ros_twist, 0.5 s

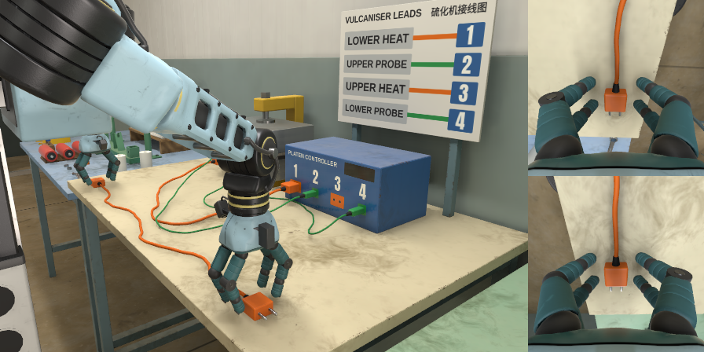R 211 -392 29, 0 0 -100, 100 0 0, 51, tips 18 -34 131, 19 33 131, -19 34 131, -19 -34 131. L 205 414 32, 0 0 -100, -100 -3 0, 53, tips 18 34 131, 19 -35 131, -19 -34 131, -19 35 131. Base. Camera -110 -878 375, 56 78 -27, 81 -59 -1

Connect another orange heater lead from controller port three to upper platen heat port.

right_twist: {linear: {x: -0.001, y: 0.004, z: -0.008}, angular: {x: 0.00, y: 0.00, z: 0.00}}
right_gripper: {position: 0.051}
right_thumb: {thumb_x: 0.000, thumb_y: 0.000, thumb_z: 0.000}
right_index: {index_x: 0.000, index_y: 0.000, index_z: 0.000}
right_middle: {middle_x: 0.000, middle_y: 0.000, middle_z: 0.000}
right_ring: {ring_x: 0.000, ring_y: 0.000, ring_z: 0.000}
left_twist: {linear: {x: 0.001, y: 0.000, z: -0.011}, angular: {x: 0.00, y: 0.00, z: 0.00}}
left_gripper: {position: 0.053}
left_thumb: {thumb_x: 0.000, thumb_y: 0.000, thumb_z: 0.000}
left_index: {index_x: 0.000, index_y: 0.000, index_z: 0.000}
left_middle: {middle_x: 0.000, middle_y: 0.000, middle_z: 0.000}
left_ring: {ring_x: 0.000, ring_y: 0.000, ring_z: 0.000}
cmd_vel: {linear: {x: 0.000, y: 0.000}, angular: {z: 0.000}}
